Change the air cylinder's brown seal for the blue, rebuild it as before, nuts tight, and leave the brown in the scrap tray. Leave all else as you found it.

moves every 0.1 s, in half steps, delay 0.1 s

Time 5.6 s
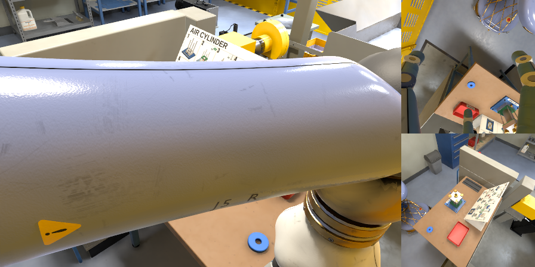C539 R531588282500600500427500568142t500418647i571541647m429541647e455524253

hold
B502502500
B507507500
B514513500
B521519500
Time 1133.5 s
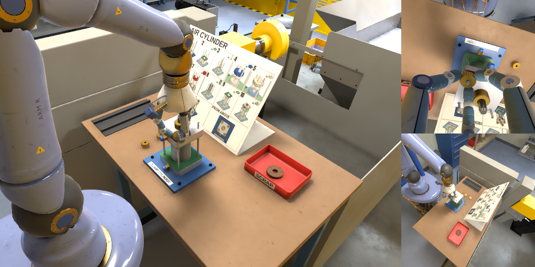C539 R489622393500600500457500590027t500478646i518511646m482511646e444525335

Rt500498500
Ri503502500m498501500
Rt500499500
R500500500500524500500t500498501m498501501
R498500500500560500500i502501501
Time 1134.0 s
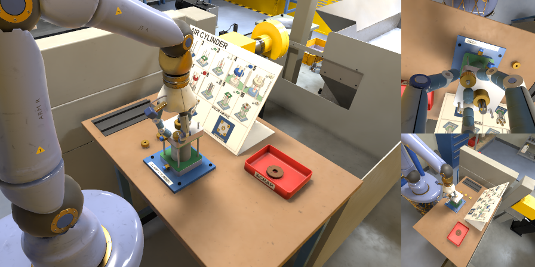C539 R489622393500600500463500593033t500475646i521513646m479512646e444525335

R498500500500584500500
R500500500500594500500m499500500
R500498500500594500500
R500498500500590500500
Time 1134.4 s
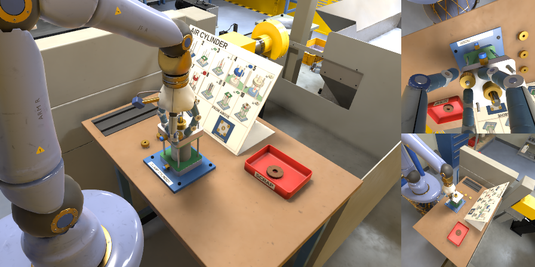C539 R489622393500600500530500595036t500474647i522513647m478513647e444525335

R500498500500566500500
R500500500500528500500
hold
hold
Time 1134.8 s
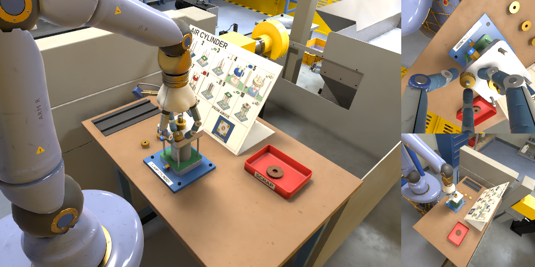C539 R489622393500600500556500583036t500474647i522513647m478513647e444525335

Rt500501500i499499500
Rt500505500i495497500m504498500
hold
Rt500505500i495497500m504498500
Rt500502499i497498499m502499499
Rt500509496i488493494m512493495
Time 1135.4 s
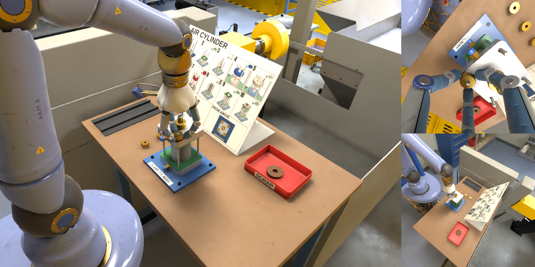C539 R489622393500600500556500583026t500479647i517510647m481511647e444525335

Rt500516492i480489488m519489489
R500498500500476500500t500519491i477487485m523487486
R500498500500440500500t500520490i477486484m523487485
R500498500500416500500t500519490
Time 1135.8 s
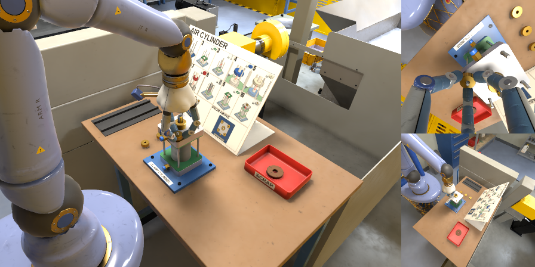C539 R489622393500600500537500593020t500482646i514510645m483508645e444525335

R502496500500406500500t500516492i481486488m521490488
R502496500500406500500t500517491i480485486m522489487
R500498500500410500500
R500498500500436500500i480485486m521490487
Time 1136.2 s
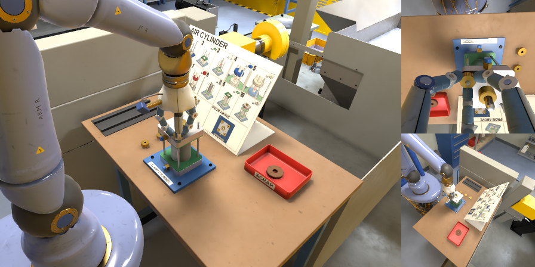C539 R489622393500600500468500595020t500482646i515510646m484509645e444525335

R500498502500472500500i481485487m521490488
Rt500514494i484487490m518492491
Rt500512494i486489491m515493492
R500498500500500500500t500514493i484488490m516492491
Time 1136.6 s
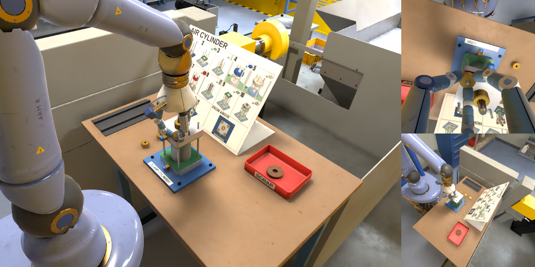C539 R489622393500600500457500590021t500481646i515509646m484509645e444525335

Rt500507497i492494496m508496496
Rt500501500i499500500m501500500
Rt500499500i501501500m499501500
Rt500499500m499501500
Rt500498499i501501499m499501499
Rt500497499i502501499m498501499
Ri503502500m497501500
Rt500498500i504502500
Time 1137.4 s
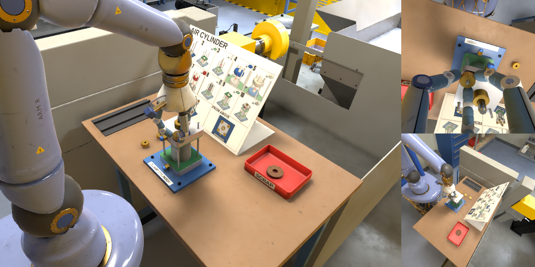C539 R489622393500600500457500590028t500477646i518511646m481510645e444525335

Rm498502501
Rt500499501i502501501m498502501
R500500500500524500500t500498501i502501501
R500500500500562500500
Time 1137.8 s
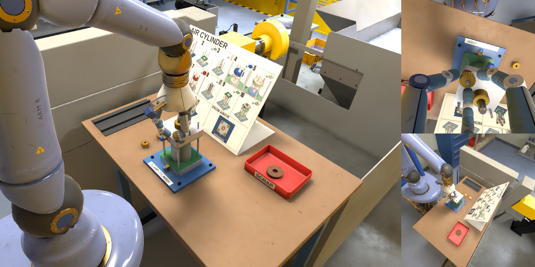C539 R489622393500600500459500591034t500475646i521513646m479512646e444525335

R500500500500584500500
R500500500500592500500
R500500500500594500500
R500500500500590500500
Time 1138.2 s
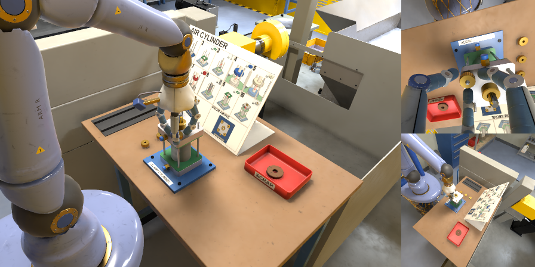C539 R489622393500600500521500598035t500474646i522513647m478513646e444525335

R500500500500566500500
R500500500502530500500
hold
hold
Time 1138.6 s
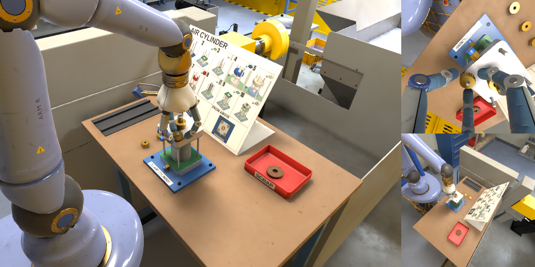C539 R489622393500600500557500582035t500474646i522513647m478513646e444525335

Rt500503500i497498500m502499500
Rt500505500i496497500m504498500
Rt500505500i496497500
Rt500504500i496498500m504498500
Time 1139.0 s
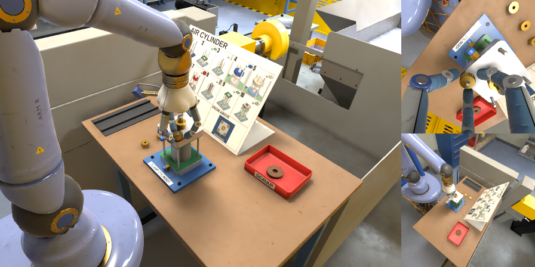C539 R489622393500600501557499582029t500478647i520511647m480511646e444525334

Rt500505498i493496497m506496497
Rt500514493i482490489m518490490
R500498500500490500500i483490490
R500498500500458500500t500514494i483491491m518489490
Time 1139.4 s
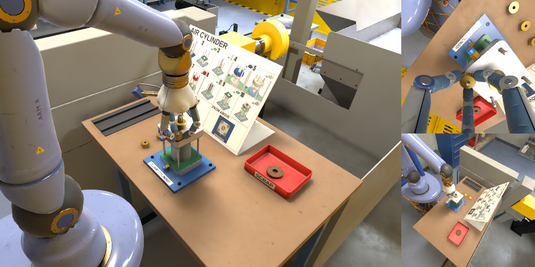C539 R489622393500600500556500583021t500481645i515509645m483510645e444525335

R500498502500424500500t500516492i481489488m521488487
R502498500500410500500i481488488m522488487
R502498500500406500500t500519490i480487486m525487484
R502498500500408498500t500521489i478486485m526486483
